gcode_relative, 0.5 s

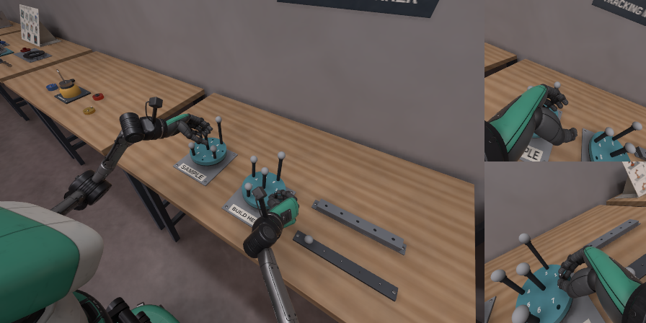R 656 -182 81, 55 62 -56, 75 -66 0, 6, tips 15 36 124, 24 58 125, 6 57 125, -10 42 56, -22 42 51. L 657 93 199, 42 -70 -58, -85 -52 1, 52, tips 15 -14 125, 21 -80 126, 4 -81 125, -12 -81 122, -27 -83 109. Base. Camera 273 -346 652, 56 43 -71, 59 -81 -3

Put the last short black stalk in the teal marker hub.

T1 G91 G1 X-0.7 Y-1.7 Z-0.9 A0.0 B0.0 C0.0 S8.9
T1 M100 (thumb) -0.9 -10.7 3.2
T1 M100 (index) 0.7 4.7 1.5
T1 M100 (middle) 0.7 6.7 2.1
T2 G91 G1 X0.0 Y0.0 Z0.0 A0.0 B0.0 C0.0 S51.7
